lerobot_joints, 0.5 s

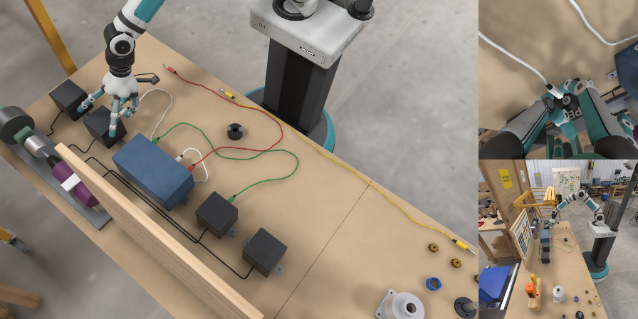R joints 20 38 92 11 34 -28, 684 -203 47, 30 0 -95, 95 0 30, 158, tips 0 27 98, 15 -6 147, 69 96 129, -69 95 130, -16 -5 146. Torso joints 673. Base. Camera 1000 504 1008, -38 -29 -88, -63 78 1
{"j1.pos": 20.5, "j2.pos": 37.6, "j3.pos": 92.0, "j4.pos": 11.0, "j5.pos": 34.1, "j6.pos": -28.5, "grip.pos": 100, "thumb_x.pos": 0.0, "thumb_y.pos": 27.2, "thumb_z.pos": 97.6, "index_x.pos": 15.2, "index_y.pos": -5.5, "index_z.pos": 146.6, "middle_x.pos": 69.3, "middle_y.pos": 95.5, "middle_z.pos": 129.1, "ring_x.pos": -68.8, "ring_y.pos": 94.9, "ring_z.pos": 129.6, "little_x.pos": -15.5, "little_y.pos": -5.1, "little_z.pos": 146.4, "t1.pos": 673.2, "forward.pos": 0.0, "left.pos": 0.0, "turn_left.pos": 0.0}

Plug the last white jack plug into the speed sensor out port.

{"j1.pos": 21.9, "j2.pos": 33.0, "j3.pos": 101.7, "j4.pos": 18.0, "j5.pos": 25.7, "j6.pos": -36.1, "grip.pos": 100, "thumb_x.pos": 0.0, "thumb_y.pos": 27.6, "thumb_z.pos": 99.8, "index_x.pos": 15.1, "index_y.pos": -5.4, "index_z.pos": 146.6, "middle_x.pos": 68.7, "middle_y.pos": 94.8, "middle_z.pos": 129.7, "ring_x.pos": -68.9, "ring_y.pos": 94.1, "ring_z.pos": 129.4, "little_x.pos": -15.6, "little_y.pos": -5.0, "little_z.pos": 146.4, "t1.pos": 673.2, "forward.pos": 0.0, "left.pos": 0.0, "turn_left.pos": 0.0}
